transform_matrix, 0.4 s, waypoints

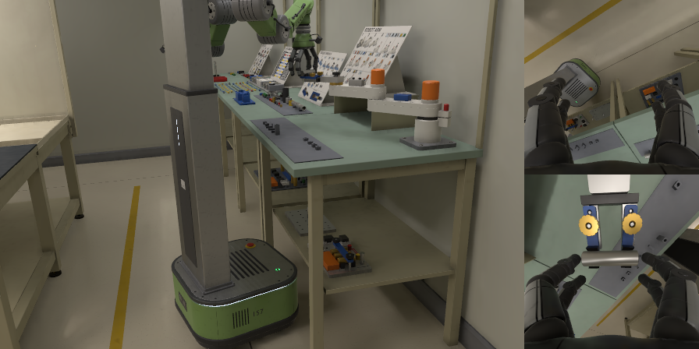R 389 41 1015, 0 0 -100, -94 -35 0, 87, tips 18 -52 147, 18 51 146, -18 50 147, -18 -50 147. L 22 539 992, 0 0 -100, 68 73 0, 126, tips 18 74 147, 18 -74 147, -18 -74 147, -18 74 147. Base. Camera -643 -1604 1196, 42 85 -30, 89 -46 -4
right matrix: 0.347 -0.938 0.001 0.389 -0.938 -0.347 -0.002 0.041 0.002 0.000 -1.000 1.015; gripper: 0.087; thumb: 0.018 -0.052 0.147; index: 0.018 0.051 0.146; middle: -0.018 0.050 0.147; ring: -0.018 -0.050 0.147
left matrix: -0.729 0.685 0.003 0.022 0.685 0.729 -0.004 0.539 -0.005 -0.001 -1.000 0.992; gripper: 0.126; thumb: 0.018 0.074 0.147; index: 0.018 -0.074 0.147; middle: -0.018 -0.074 0.147; ring: -0.018 0.074 0.147
base: 0.000 0.000 0.000

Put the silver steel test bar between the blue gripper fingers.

right matrix: 0.346 -0.938 0.001 0.385 -0.938 -0.346 -0.002 0.035 0.002 0.000 -1.000 1.044; gripper: 0.086; thumb: 0.018 -0.051 0.147; index: 0.018 0.051 0.147
left matrix: -0.729 0.685 0.004 0.022 0.685 0.729 -0.003 0.539 -0.005 0.000 -1.000 0.992
